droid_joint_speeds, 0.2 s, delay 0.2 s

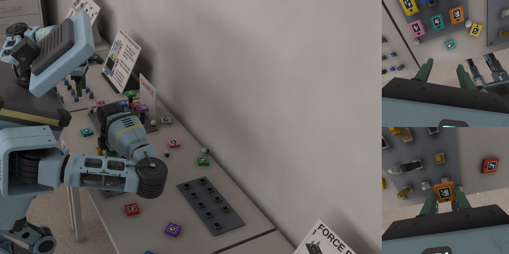R joints 107 32 -78 131 88 -100 98, 346 -98 114, 0 0 -100, 0 -100 0, 43. L joints 144 71 -99 132 -72 96 31, 361 304 208, 0 0 -100, -50 -86 0, 58. Torso joints 402. Base. Camera -59 -1319 1114, 43 72 -55, 88 -48 6

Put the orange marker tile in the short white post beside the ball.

[-0.10, 0.01, -0.08, 0.01, -0.15, 0.05, 0.03, 0.66, 0.00, 0.00, 0.00, 0.00, 0.00, 0.00, 0.00, 0.47, 0.000, 0.000, 0.000, 0.00]
